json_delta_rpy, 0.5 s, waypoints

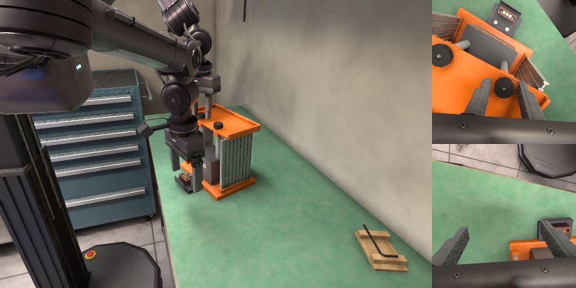R 392 -234 953, 0 0 -100, -43 90 0, 100. L 459 -21 1034, 0 0 -100, -76 65 0, 37. Base. Camera 373 -787 1329, 15 87 -46, 99 -17 0

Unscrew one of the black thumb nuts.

{"right": {"position": {"x": -0.3, "y": 0.0, "z": -0.1}, "rotation": {"roll": -0.1, "pitch": 0.0, "yaw": 0.0}}, "left": {"position": {"x": -0.1, "y": 0.3, "z": 0.2}, "rotation": {"roll": 0.1, "pitch": 0.0, "yaw": -4.6}, "grip": 0.19}, "base": {"forward": -0.1, "left": 0.0, "turn_left": 0.0}}
